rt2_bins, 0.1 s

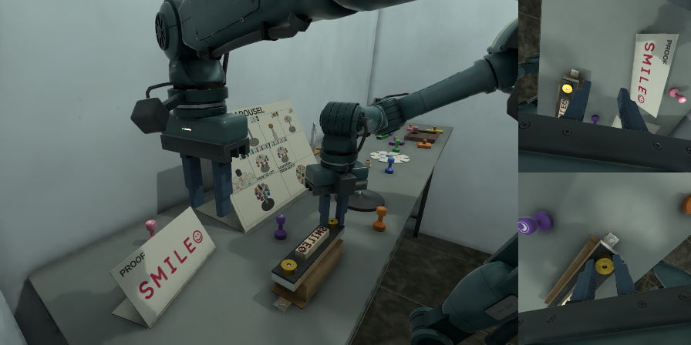R 411 39 75, 0 0 -100, -82 -57 0, 24. L 559 258 202, 0 0 -100, 98 -22 0, 40. Base. Camera 373 534 374, 35 -86 -37, -93 -37 -2

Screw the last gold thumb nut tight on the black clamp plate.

0 128 128 128 128 128 91 230 128 128 128 128 128 128 163 128 128 128
